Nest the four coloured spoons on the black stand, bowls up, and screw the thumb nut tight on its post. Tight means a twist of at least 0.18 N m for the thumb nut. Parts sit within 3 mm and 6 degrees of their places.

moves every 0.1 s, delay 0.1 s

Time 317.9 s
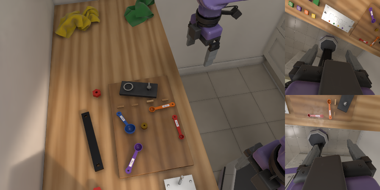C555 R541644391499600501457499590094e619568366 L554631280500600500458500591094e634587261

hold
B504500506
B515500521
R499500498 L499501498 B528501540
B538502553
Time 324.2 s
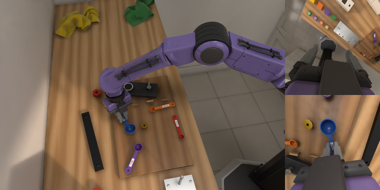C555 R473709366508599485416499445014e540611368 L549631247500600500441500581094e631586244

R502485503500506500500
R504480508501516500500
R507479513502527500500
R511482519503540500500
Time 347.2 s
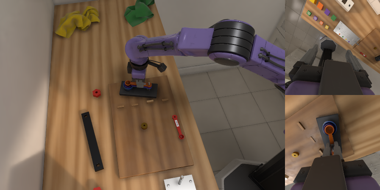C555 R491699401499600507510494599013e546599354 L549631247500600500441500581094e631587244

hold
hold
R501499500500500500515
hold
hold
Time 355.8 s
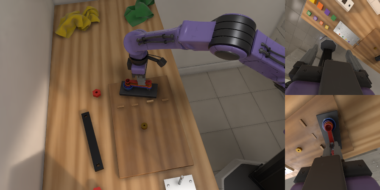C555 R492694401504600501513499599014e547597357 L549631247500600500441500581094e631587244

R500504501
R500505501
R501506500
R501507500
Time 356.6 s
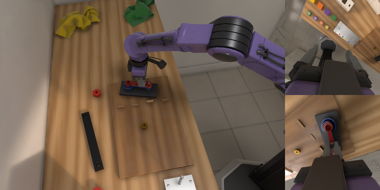C555 R492698401504600501513499599014e546598357 L549631247500600500441500581094e631587244

hold
hold
R501500500500500500527
hold
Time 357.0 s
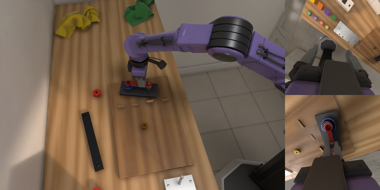C555 R492698401504600501513499599014e546598357 L549631247500600500441500581094e631587244

hold
hold
R500498499
R500492495500497500500
R500487490500493500500
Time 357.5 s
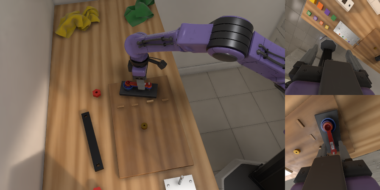C555 R493698401504600501513499599041e546598357 L549631247500600500441500581094e631587244

R500487481500483501500
R501491472500474501500
R501497464500465501500e510488483
R501501459500459501500e510489482
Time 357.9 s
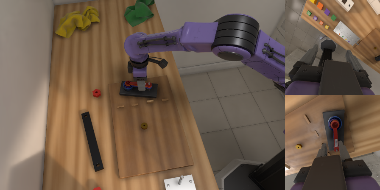C555 R493694397503600501499499600041e549595355 L549631247500600500441500581094e631587244

R502504458500455501500e510490484
R502505457499454501500
R503504457499454501500
R504504455499454501500
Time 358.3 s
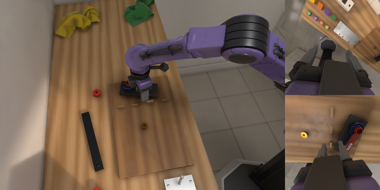C555 R493695382501600502449499586041e553591349 L549631247500600500441500581094e631586244

R504504455499454501500
R504505455499454501500
R504506458499456500500e506495494
R503507461499459500500e504497495
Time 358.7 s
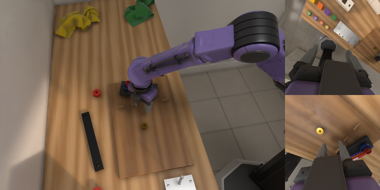C555 R494697370499600501417499556041e555589348 L549631247500600500441500581094e631586244

R502510469499466500500e500500497
R501511477499475500500e498502499
R501509487499485500500e498503500
hold
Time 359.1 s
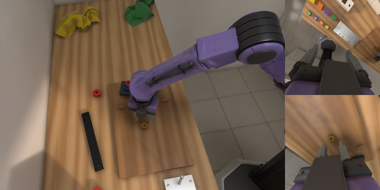C555 R494699359499600500402499520041e556588347 L549631247500600500441500581094e631586244

hold
hold
hold
R500506499
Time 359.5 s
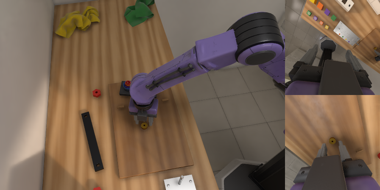C555 R494701358499600500401499514041e555589347 L549631247500600500441500581094e631587244

R500513500
R499517500
R499516500
R499514499
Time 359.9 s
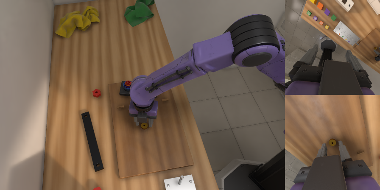C555 R494704358499600499401499514041e554590347 L549631247500600500441500581094e631587244

R500512499
R500509499
R500507499
R500505499
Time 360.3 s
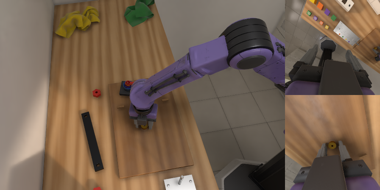C555 R494708357499600499401499514041e552593347 L549631247500600500441500581094e631587244

hold
hold
hold
hold
R500500500500500500460
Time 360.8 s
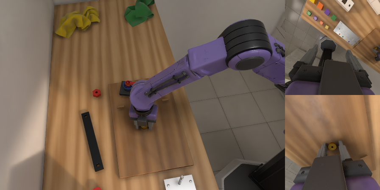C555 R494709357499600499401499514041e551593347 L549631247500600500441500581094e631587244

hold
hold
hold
R501495501500498500500
R501487503500496500500
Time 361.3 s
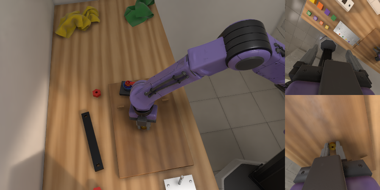C555 R494709357499600499401499514024e551594347 L549631247500600500441500581094e631587244

R502480509500488500500
R505477519500478500500
R507479529500468500500
R510481537500460500500e511483535
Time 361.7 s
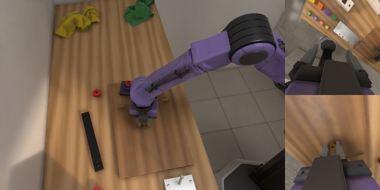C555 R494704359499600499400499503024e554590349 L549631247500600500441500581094e631587244

R510483541500456500500e512485539
R510484543500454500500e512487542
R509485543500454500500e513490544
R508486543500453500500e514493545
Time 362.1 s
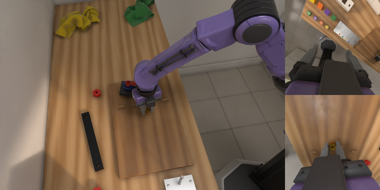C555 R497699371499600499408499460024e557585361 L549631247500600500441500581094e631586244

R508486543500453500500
R507486543500453500500
R507486542500454500500
R509487540501457500500
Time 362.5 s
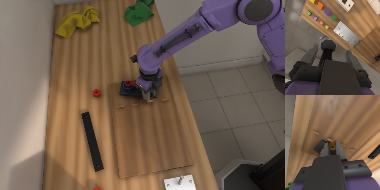C555 R500694385500600498440498420024e562583376 L549631247500600500441500581094e631586244

R509490535501463500500e516500530
R509493528501473500500e512500518
R507497519500483500500e506500509
R504501511500491500500
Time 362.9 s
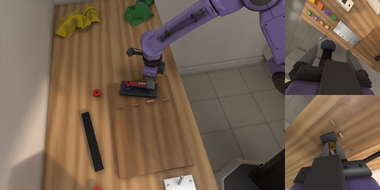C555 R503691396500600499477499403024e568583386 L549631247500600500441500581094e631586244

R501503505
hold
hold
hold
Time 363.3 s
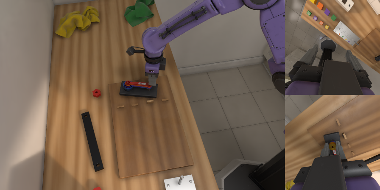C555 R504691399501600499485499401024e568583387 L549631247500600500441500581094e631587244

hold
R499500500
R497500500
R495500501
R494501501
R493502502
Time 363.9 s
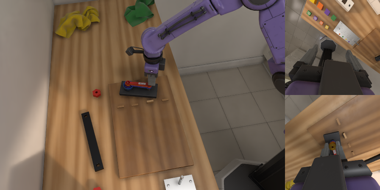C555 R503691399501600499485499401024e567584388 L549631247500600500441500581094e631586244

R493502502
R493502502
R495502501
R497502501
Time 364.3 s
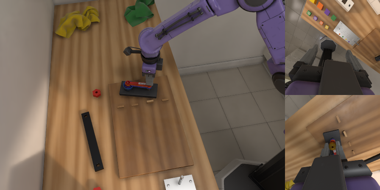C555 R501692400501600499485499401024e566585388 L549631247500600500441500581094e631586244

R499503500
R500504500
R500504499
R500504500
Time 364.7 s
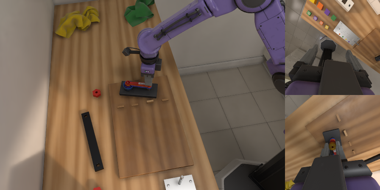C555 R500693400501600499485499401024e565586388 L549631247500600500441500581094e631586244

R500505500
R501506501
hold
hold
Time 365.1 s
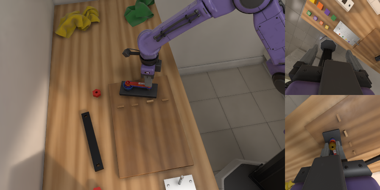C555 R500695400501600499485499401024e564587389 L549631247500600500441500581094e631586244

hold
hold
R501502500500523500500
R501502500500546500500
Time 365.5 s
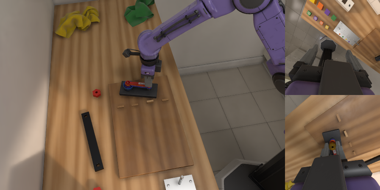C555 R500695400500600499485499401024e564587389 L549631247500600500441500581094e631586244

R501502500500565499500
R501502500500573499500
R501502500500576499500e485500463
R501502500500577499500e485501462
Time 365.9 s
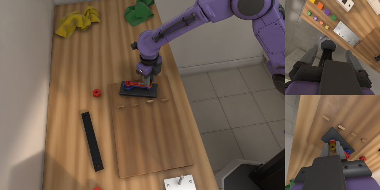C555 R500695400500600498428498431024e562586382 L549631247500600500441500581094e631586244

R501502500500577499500
R501502500501577499500
R501502500501577499500
R501502500500578499500
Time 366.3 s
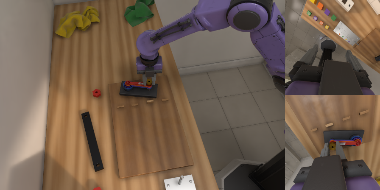C555 R500695400499600499400499505024e558586371 L549631247500600500441500581094e631586244

R501502500500578499500e488510468
R501502500500578499500e489511469
R501502500500577499500e489512470
R501502500500577499500e490513473
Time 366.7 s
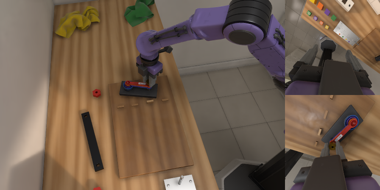C555 R500695400498600500436499577024e554588362 L549631247500600500441500581094e631586244

R501502500500577500500e491513476
R501502500500577500500e491513477
R501502500500578500500e492513480
R500502501500578500500e492513481
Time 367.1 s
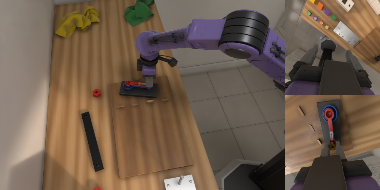C555 R500695400499600501513499599024e551592354 L549631247500600500441500581094e631587244

R500502501500578500500e493514483
R500502501500577500500e493513485
R500502501500577500500e494513486
R500502501500577500500e494512487
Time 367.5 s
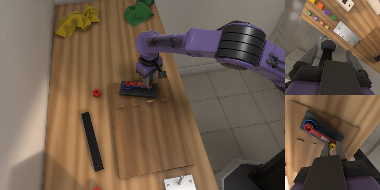C555 R500695400500600501582499557024e549596348 L549631247500600500441500581094e631586244

R500502501500578500500e495512488
R501502501500578500500e496511489
R501501500500578500500e496511489
R501501500500577500500e497510490
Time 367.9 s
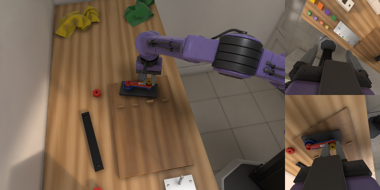C555 R500695400501600501598499479024e548599344 L549631247500600500441500581094e631586244

R501501500500577500500e496510491
R501502501500577500500e496510492
R501502501500578500500e496509493
R501501501500578500500e497509494
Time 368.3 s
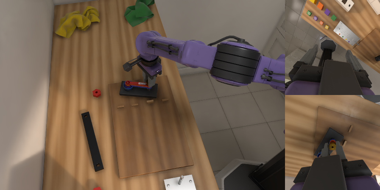C555 R500695400501600500551499414024e547602342 L549631247500600500441500581094e631586244

R501502500500578500500e498508494
R501502500500573500500e498508495
R501502500500554500500
R501502500500532500500
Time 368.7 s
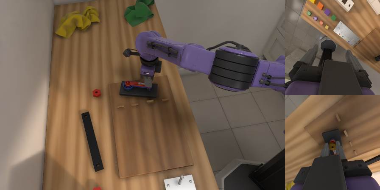C555 R500695400500600499473499404024e546604340 L549631247500600500441500581094e631587244

hold
hold
hold
hold
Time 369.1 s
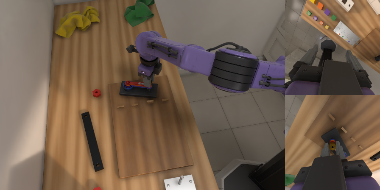C555 R500695400500600499456499410024e546605339 L549631247500600500441500581094e631587244

R500500500500500500500
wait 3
R500500500500500500514
R500500500500500500510
R500500500500498500500
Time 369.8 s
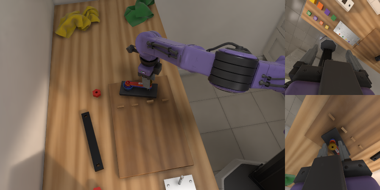C555 R500695400500600499455499410038e546605339 L549631247500600500441500581094e631587244

R501501500500482500500
R501502500500460500500e500497504
R502502500500440500500e501496505
R501501500500430500500e501495506
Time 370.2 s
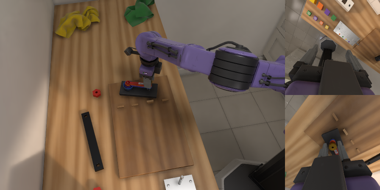C555 R500695400500600499477499403034e546604340 L549631247500600500441500581094e631587244

R500500500500425500500e501494506
R500499500500424500500e502493507
R500499500500423500500e502493507
R500499500500424500500e503492508
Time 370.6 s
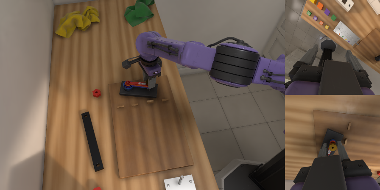C555 R500696400501600500554499416034e547603341 L549631247500600500441500581094e631587244

R500499500500424500500e503491509
R500500500500423500500e503491510
R500500500500423500500e503490510
R500500500500423500500e504490511
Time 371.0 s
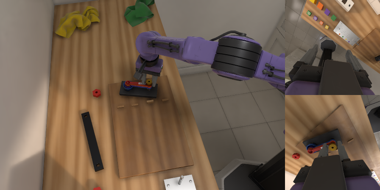C555 R500695400501600501598499482034e548600344 L549631247500600500441500581094e631587244

R500499499500424500500e504489512
R500499499500424500500e505489513
R500499500500424500500e505489514
R501500500500423500500e506489515
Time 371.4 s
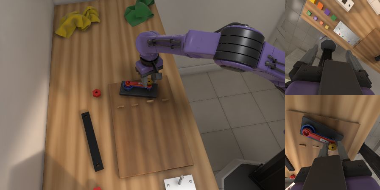C555 R500695400500600501580499560034e549597347 L549631247500600500441500581094e631587244

R501500500500423500500
R501500500500423500500
R501500500500423500500
R501500500500424500500e507489520
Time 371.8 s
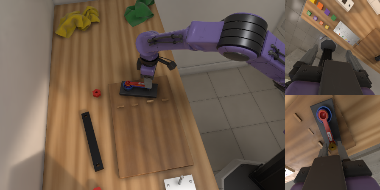C555 R500695400499600501510499599034e551593353 L549631247500600500441500581094e631587244

R500501500500424500500e507490521
R500501500500424500500e507491522
R499501500500423501500e509491525
R500500500500423501500
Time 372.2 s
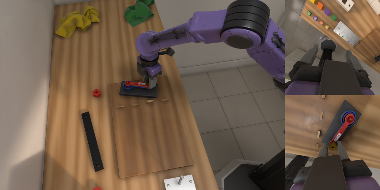C555 R500696400499600500434500575034e553590360 L549631247500600500441500581094e631587244

R500500500500423501500
R501499500500424500500
R500499500500424500500
R500499500500424500500e511496529
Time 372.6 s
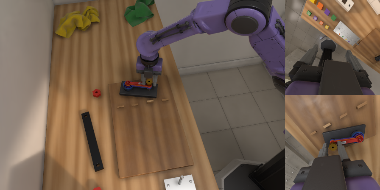C555 R500696400499600499400499502034e556587369 L549631247500600500441500581094e631587244

R499499500500424501500
R499500500500423501500
R500500500500423501500
R500500500500425500500
